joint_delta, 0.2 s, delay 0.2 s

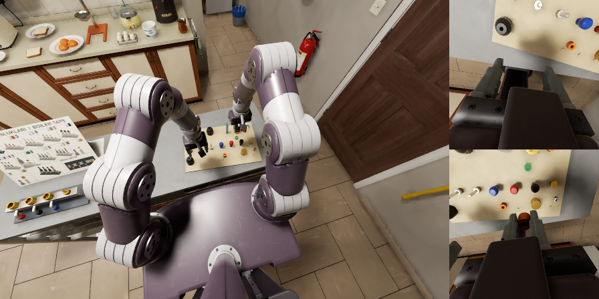R joints 4 30 28 95 1 27 -4, 448 -214 1022, 1 0 -100, 0 -100 0, 21. L joints -29 37 19 103 -1 21 30, 389 6 998, 0 0 -100, 0 -100 0, 69. Torso joints 855. Base. Camera 4 -18 1711, 45 -13 -89, -27 -96 0

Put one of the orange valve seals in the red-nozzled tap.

R625460522551492470383497 L469529494465506507525493 B500500500
